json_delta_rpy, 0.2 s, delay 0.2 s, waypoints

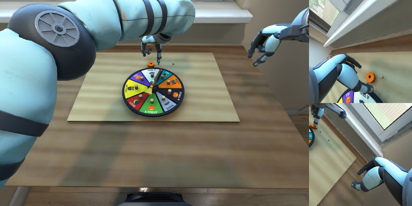R 579 -293 923, 0 1 -100, 100 0 0, 14, tips 13 21 105, 13 58 106, 5 37 62. L 701 13 836, 0 0 -100, -56 -83 0, 38, tips 13 -4 105, 13 -73 105, 5 -37 62. Base. Head 0 35. Camera 266 -2 1160, 55 0 -84, 0 -100 0

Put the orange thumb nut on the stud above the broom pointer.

{"right": {"position": {"x": 0.0, "y": 0.8, "z": 0.2}, "rotation": {"roll": -0.2, "pitch": 0.0, "yaw": 0.1}, "thumb": {"thumb_x": 0.1, "thumb_y": -0.2, "thumb_z": 0.0}, "index": {"index_x": -0.1, "index_y": 0.1, "index_z": 0.0}, "middle": {"middle_x": -0.4, "middle_y": 0.3, "middle_z": -0.7}}, "left": {"position": {"x": 0.0, "y": 2.0, "z": -10.0}, "rotation": {"roll": 0.1, "pitch": -0.2, "yaw": -0.9}, "grip": 0.36, "thumb": {"thumb_x": 0.0, "thumb_y": -5.7, "thumb_z": -0.1}, "index": {"index_x": 0.0, "index_y": 7.0, "index_z": 0.1}, "middle": {"middle_x": 0.0, "middle_y": -0.1, "middle_z": 0.3}}, "base": {"forward": 0.0, "left": -0.1, "turn_left": 0.0}}
